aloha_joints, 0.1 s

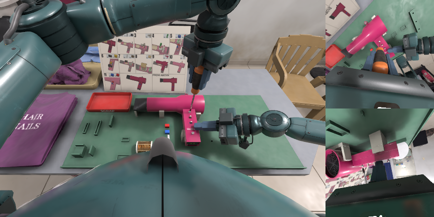R joints 60 74 -95 125 131 -17 -76, 354 -124 93, 24 86 -46, -96 27 0, 0. L joints 97 -4 -83 77 95 -98 -149, 421 -103 238, 1 -1 -100, -77 -64 0, 29. Torso joints 407. Base. Head 0 52. Camera 104 0 509, 62 0 -78, 0 -100 0
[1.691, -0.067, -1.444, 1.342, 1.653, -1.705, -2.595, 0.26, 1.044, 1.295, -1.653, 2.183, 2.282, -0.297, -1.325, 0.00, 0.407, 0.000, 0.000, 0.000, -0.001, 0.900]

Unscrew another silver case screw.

[1.680, -0.063, -1.452, 1.347, 1.643, -1.696, -2.561, 0.00, 1.048, 1.294, -1.661, 2.179, 2.272, -0.299, -1.316, 0.00, 0.407, 0.000, 0.000, 0.000, -0.001, 0.900]
